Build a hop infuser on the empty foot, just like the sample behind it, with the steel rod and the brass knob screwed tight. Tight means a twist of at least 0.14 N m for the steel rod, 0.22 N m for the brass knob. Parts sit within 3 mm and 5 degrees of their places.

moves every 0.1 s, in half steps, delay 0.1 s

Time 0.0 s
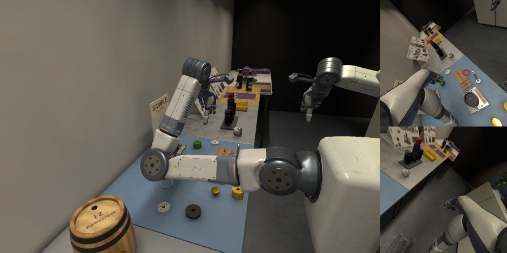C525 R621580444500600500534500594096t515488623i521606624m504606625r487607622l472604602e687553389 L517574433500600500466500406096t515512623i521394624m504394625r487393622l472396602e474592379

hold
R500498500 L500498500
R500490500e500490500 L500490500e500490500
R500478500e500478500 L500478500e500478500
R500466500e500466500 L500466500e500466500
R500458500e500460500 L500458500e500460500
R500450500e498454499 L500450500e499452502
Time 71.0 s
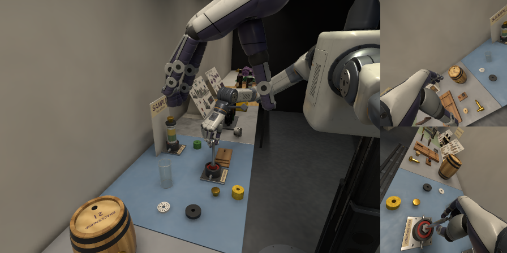C525 R522609439499600498426497433009t515530624i515564626m507544574r490540566l478539559e598574514 L510519314500600500594500466096t515512623i521394624m504394625r487393622l472396602e564537270

hold
R500496500
R500496500
R500494500
hold
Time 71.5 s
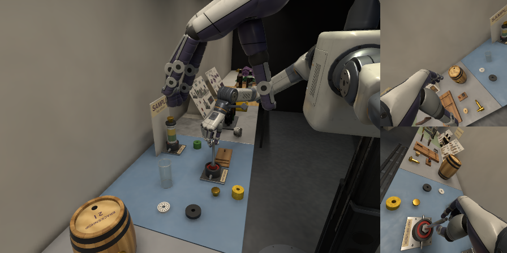C525 R522608439499600498426497433009t515530624i515564626m507544574r490540566l478539559e598574514 L510519314500600500594500466096t515512623i521394624m504394625r487393622l472396602e564537270

hold
hold
Rt500505500i501494500
hold
Rt500505500i501494500
Rt500505500i501494500
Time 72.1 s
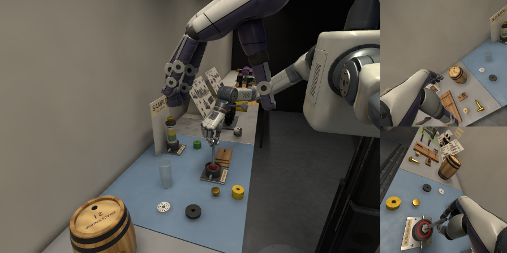C525 R522608439499600498426497433002t515534625i516559626m507544574r490540566l478539559e598574514 L510519314500600500594500466096t515512623i521394624m504394625r487393622l472396602e564537270

Rt500501500i500498500
Rt501505498i501494497m500500499
R502500501t501510496i502489495m500500497r500500497l501500497
Rt501513496i502487495
Rt501512496m500500497r500500497
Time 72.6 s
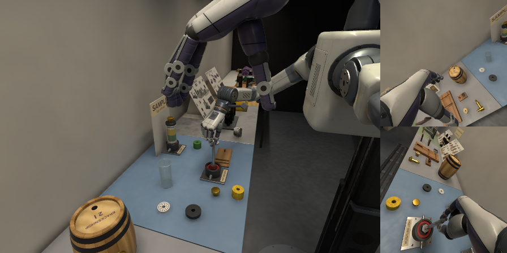C525 R522608439499600498426497433000t515536624i516557625m507544572r490540563l479539557e598574514 L510519314500600500594500466096t515512623i521394624m504394625r487393622l472396602e564537270

Rm500500497r500500497l501501498
Rm500500497l501501498
Rm500500497r500500497l500500498
Rm500500497r500501497l500500498
hold
Rm500500497r500501497l500501498
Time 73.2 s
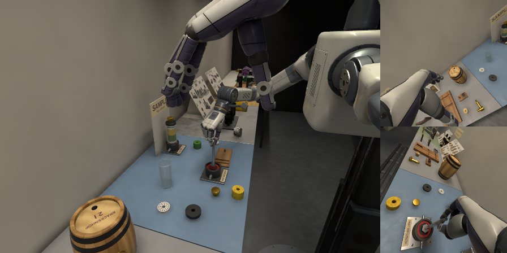C525 R522608439499600497426497433000t515536624i516557625m507544567r490541559l479540554e598574514 L510519314500600500594500466096t515512623i521394624m504394625r487393622l472396602e564537270

hold
Rm500500497r500501498l500501498
hold
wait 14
R500498500500508500500
R500498500500520500500
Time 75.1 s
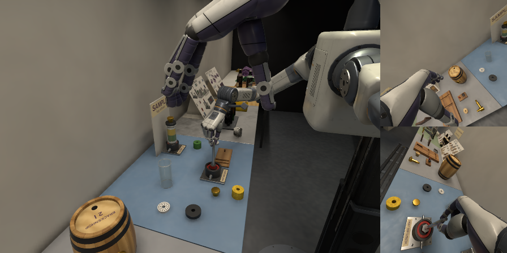C525 R522608439499600498426497433000t515536624i516557625m507544563r490542556l478541551e598574514 L510519314500600500594500466096t515512623i521394624m504394625r487393622l472396602e564537270

R501498498500528500500
R501498498500532500500
R500498500500532500500t501507498i501491497m500501499r500501499l500501500
R500498500500534500500t502504499i501495498m500501500r500501500
R500498500500532500500m500500501r500500501l501500501
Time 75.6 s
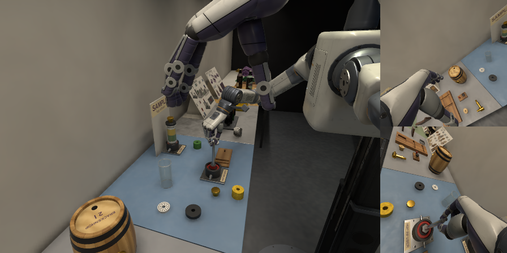C525 R522608439498600498411497454000t514535624i516557625m507545563r490543556l478542551e599579511 L510519314500600500594500466096t515512623i521394624m504394625r487393622l472396602e564537270

R500500500498532499500m500500502r500499502l501499502
R501500498500532497500t503505499
R501500498501532498500t503506498m500500502
R501500498500532500500t504508498i501494498m500500501
R501500498500532500500t504509497i501492498m500500499r499501499l500500499
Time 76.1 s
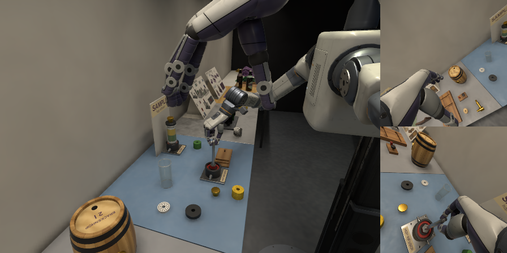C525 R522608439498600498402498482001t513535624i516557625m507545565r490542558l479541553e599584505 L510519314500600500594500466096t515512623i521394624m504394625r487393622l472396602e564537270

R501500498500532500500t504510497i501491497l500501499
R501500498501532498500t504511497i501490497m500500498r500501498
R500500497500534497500t505512496i502489496l500501499
R498500499500534497500i502489496l500500499
R500500500500532500500
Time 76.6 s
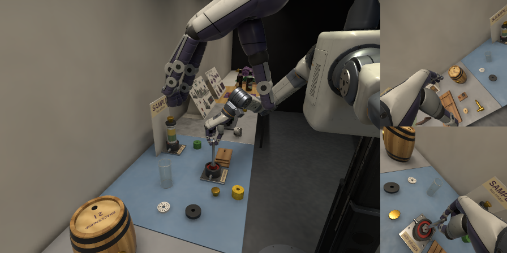C525 R522608439499600497401499511000t513535624i516556625m507545563r490543556l478542551e597588498 L510519314500600500594500466096t515512623i521394624m504394625r487393622l472396602e564537270

R501500498500532500500t505513496
R500500497500526500500
hold
hold
hold
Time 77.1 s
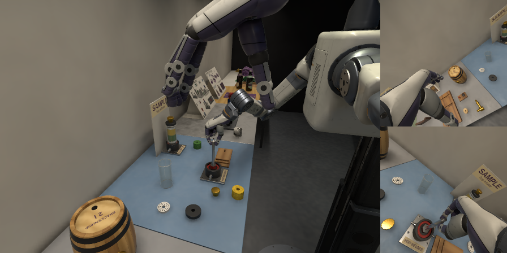C525 R522608439498600497405499531000t514535624i516556625m507545563r490543556l478542551e596591493 L510519314500600500594500466096t515512623i521394624m504394625r487393622l472396602e564537270

R500500500500500500500t503506498i501495498
Rt499500500i500499500
Rt500498500i500502500
Rt500497500i499503500
Ri500502500
hold
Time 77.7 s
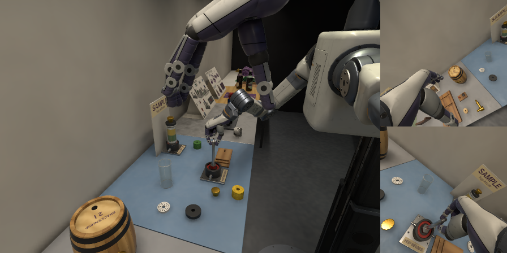C525 R522608439498600497405499531004t513532624i516559625m507545563r490543556l478542551e596591493 L510519314500600500594500466096t515512623i521394624m504394625r487393622l472396602e564537270

Rt501500500i500502500m500499503r500498502l500499501
Ri499502500m500500504r500498506l501498505
Ri499502500m500498505r500500505l500499504
Rt501500500m499500507r500499503l501498504
Rr500500502l501498503
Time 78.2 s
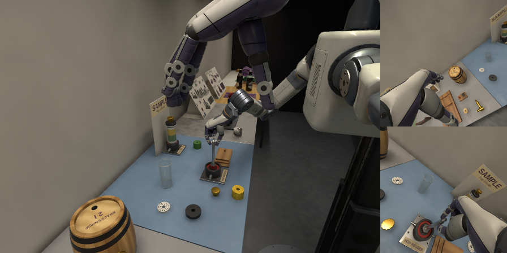C525 R522608439498600497405499531005t514532624i516562625m507543569r490541561l478540555e596591493 L510519314500600500594500466096t515512623i521394624m504394625r487393622l472396602e564537270

Rm499501504r500500502l501499503
Rm500500502r500500502
Rm500500502r500500502
Rr500500502l500500501
Rr500500502l500500501
Rl500500501
R500500500500496500500r500499501
R500500500500474500500
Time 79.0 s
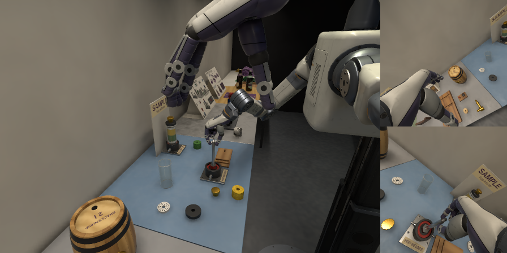C525 R522608439498600497405499531006t515532624i516562625m506544574r490541565l479539559e596591494 L510519314500600500594500466096t515512623i521394624m504394625r487393622l472396602e564537270

R500500500502450501500
R500500500502438501500
R500500500499438502500
R500498500499438502500
R500498500500440503500
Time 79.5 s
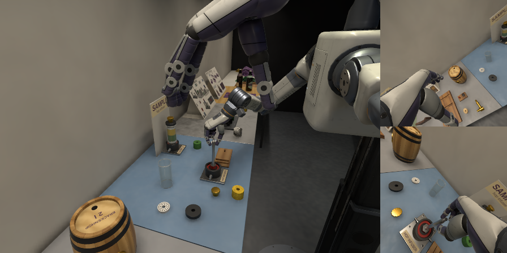C525 R523608439499600497401498487006t515532624i516562625m506544574r490540566l479539559e600584505 L510519314500600500594500466096t515512623i521394624m504394625r487393622l472396602e564537270

R500498500500444503500
R500500500500446500500
R500500500500448500500
R500500500499450502500
R502500501499450502500
